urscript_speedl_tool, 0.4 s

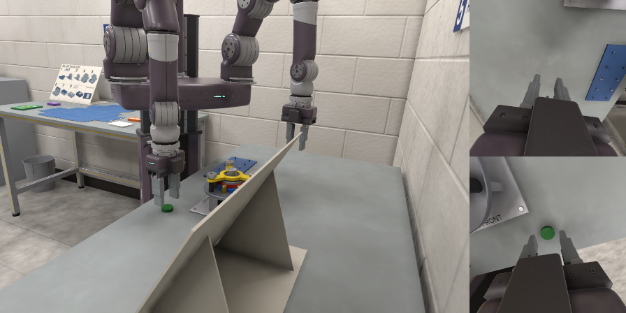R -163 370 768, 0 100 0, -53 0 -85, 46. L 203 264 959, 0 100 0, -85 -1 52, 31. Base. Camera 409, 1 31 95, 100 -4 0

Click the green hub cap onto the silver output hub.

speedl(in_tool([0.001, -0.001, 0.051, 0.00, 0.00, 0.00]), a=5) # right
rq_move(131) # right
speedl(in_tool([0.000, 0.000, 0.000, 0.00, 0.00, 0.00]), a=5) # left
rq_move(172) # left
set_base([0.000, 0.000, 0.000])
